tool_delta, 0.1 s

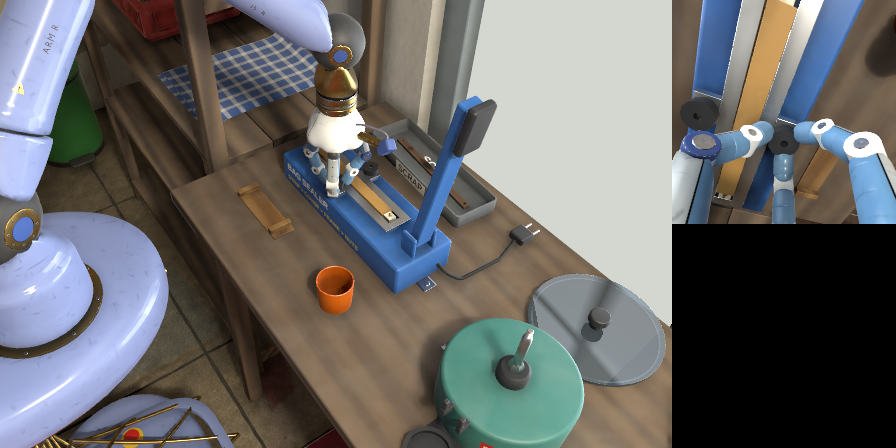R 0 674 732, -1 100 0, -91 -1 -42, 20, tips 0 -19 146, 16 9 145, -16 9 146. Base. Camera 1562, 0 73 69, 100 0 0

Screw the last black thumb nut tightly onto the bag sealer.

R501500498500501505485t500511495i486493492m513493493 B500500500
